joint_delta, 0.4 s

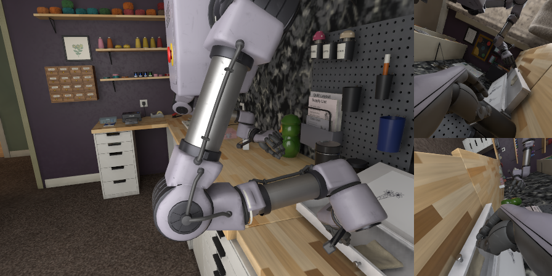R joints -30 4 126 47 -69 -108, 299 -165 75, 55 7 -83, -7 100 4, 0, tips 15 40 124, 21 52 126, 5 50 126, -11 40 66, -27 37 60. L joints -20 48 100 136 -61 -124, 343 263 155, 47 -61 -64, 5 75 -66, 19, tips 15 -30 124, 22 -63 126, 5 -64 125, -11 -40 66, -27 -38 59. Torso joints 592. Base. Camera -131 -627 495, 19 95 -26, 98 -20 -4

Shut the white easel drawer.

R423488435586704232500t501519493i499489496m500492495r500500497l500500497 L500499500499501500501t500499500m500500500r500500500l500500500
